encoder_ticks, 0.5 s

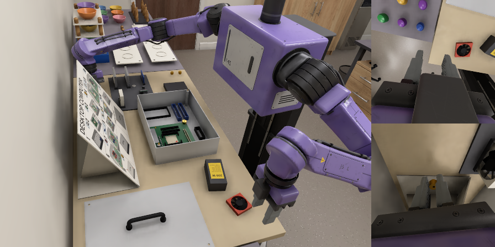R joints 57 50 119 67 -61 -100 -57, 572 -338 60, -5 31 -95, -99 -15 0, 16. L joints 138 130 51 140 -50 -146 71, 280 420 170, 0 0 -100, -7 -100 0, 40. Torso joints 785. Base. Camera 652 685 740, -35 -70 -62, -92 39 8
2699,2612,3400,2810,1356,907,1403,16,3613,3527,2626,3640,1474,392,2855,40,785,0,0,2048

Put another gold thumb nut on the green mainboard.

2734,2711,3397,2941,1432,844,1492,0,3612,3529,2627,3642,1475,391,2855,40,785,0,0,2048
